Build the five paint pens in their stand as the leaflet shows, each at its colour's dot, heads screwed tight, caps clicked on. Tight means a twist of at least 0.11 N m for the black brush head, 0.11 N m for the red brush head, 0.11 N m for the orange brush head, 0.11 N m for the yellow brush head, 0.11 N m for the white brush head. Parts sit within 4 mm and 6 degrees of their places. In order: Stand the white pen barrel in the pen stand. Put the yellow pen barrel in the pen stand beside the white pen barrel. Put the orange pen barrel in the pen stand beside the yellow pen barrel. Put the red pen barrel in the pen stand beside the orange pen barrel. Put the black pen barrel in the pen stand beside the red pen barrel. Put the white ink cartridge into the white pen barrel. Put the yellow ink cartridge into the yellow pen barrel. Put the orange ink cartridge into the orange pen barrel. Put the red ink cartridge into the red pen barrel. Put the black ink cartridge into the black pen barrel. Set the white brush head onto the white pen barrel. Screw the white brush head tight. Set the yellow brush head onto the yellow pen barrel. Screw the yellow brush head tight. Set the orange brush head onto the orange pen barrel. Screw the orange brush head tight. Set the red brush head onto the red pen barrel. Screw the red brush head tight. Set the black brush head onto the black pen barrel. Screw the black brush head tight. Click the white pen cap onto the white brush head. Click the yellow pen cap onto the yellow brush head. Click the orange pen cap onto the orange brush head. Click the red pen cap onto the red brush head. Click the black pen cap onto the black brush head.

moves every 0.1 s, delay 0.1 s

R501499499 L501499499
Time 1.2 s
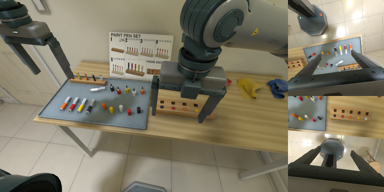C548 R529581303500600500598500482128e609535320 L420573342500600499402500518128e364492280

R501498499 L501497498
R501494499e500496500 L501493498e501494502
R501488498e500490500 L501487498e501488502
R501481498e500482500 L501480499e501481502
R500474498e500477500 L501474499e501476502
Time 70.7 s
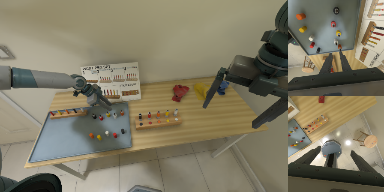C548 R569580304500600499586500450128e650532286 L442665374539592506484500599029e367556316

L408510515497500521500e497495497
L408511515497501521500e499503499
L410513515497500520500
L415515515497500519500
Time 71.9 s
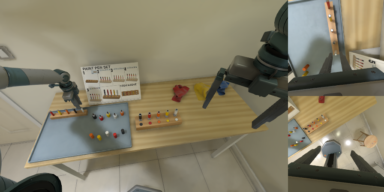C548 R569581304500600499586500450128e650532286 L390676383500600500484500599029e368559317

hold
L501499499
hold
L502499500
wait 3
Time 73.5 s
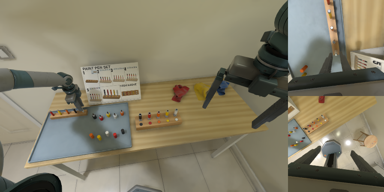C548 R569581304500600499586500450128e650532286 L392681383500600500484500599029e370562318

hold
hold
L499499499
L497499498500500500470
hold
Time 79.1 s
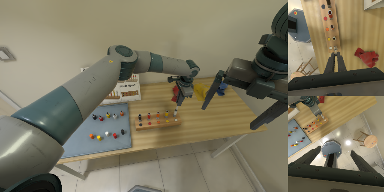C548 R569582304500600499586500450128e649533286 L558656374500600500484500599010e482561345

L497512497
L498521497
L499527497
L499530497
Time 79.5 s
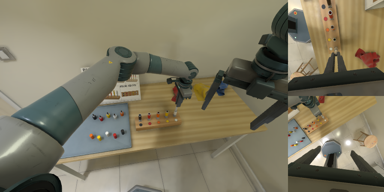C548 R569582304500600500586500450128e649533286 L557661374500600499484500599010e482565344

L499529498
L498526498
L498518498
hold
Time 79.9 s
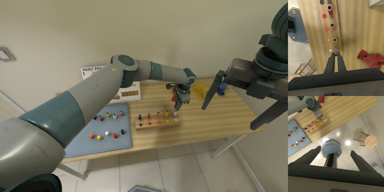C548 R569582304500600499586500450128e649533286 L557670373500600500484500599010e484571343

hold
hold
hold
L499499499500500500519
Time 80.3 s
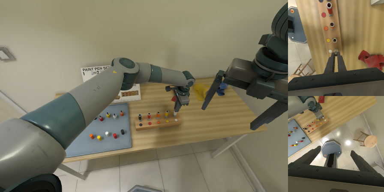C548 R569582304500600499586500450128e649533286 L557672373500600500484500599010e484572343

hold
hold
hold
hold
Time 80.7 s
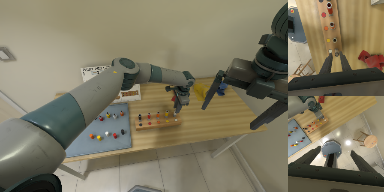C548 R569582304500600499586500450128e649533286 L558672373500600500484500599029e484572342

hold
L493487498e496490504
L485475498e485480510
L464468499500500500500e463471518
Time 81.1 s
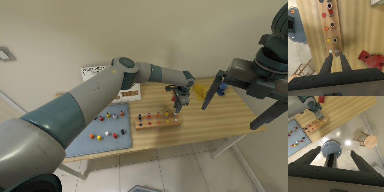C548 R569583304500600499586500450128e649533286 L556669373500600500484500599029e482569344

L444470499e443470521
L425479500e429475521
L414488500e422482517
L407497502e418487511
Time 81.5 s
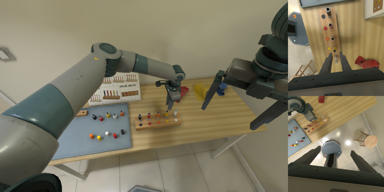C548 R569582304500600499586500450128e649533286 L533661373500600501484499599029e461559350

L404502502
L405505502
L407506500
L409506500e424497490
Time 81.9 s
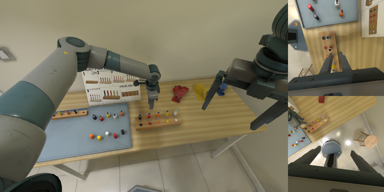C548 R569583304500600499586500450128e649534286 L507663374500600500484500599029e434557351

L409507499e427495486
L409507499
L409507499
L409505500
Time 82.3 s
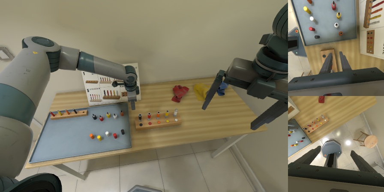C548 R569582304500600499586500450128e649533286 L475665374500600500484500599029e410555345

L410503501e437496472
L410503501
L410502503
L409502502
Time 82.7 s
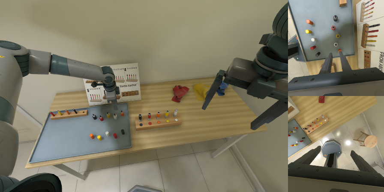C548 R569582304500600499586500450128e650533286 L450666375500600500484500599029e389554335

L409501502e452498465
L409502501
L409503501
L410506501500500501500
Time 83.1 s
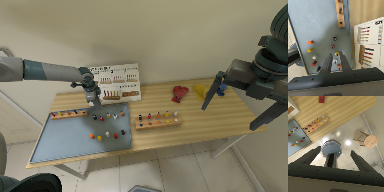C548 R569584304500600499586500450128e650534286 L418669376500600500484500599029e373555323

L412506503
L410507503e474505471
L408507502e478506474
L408507500e481506476
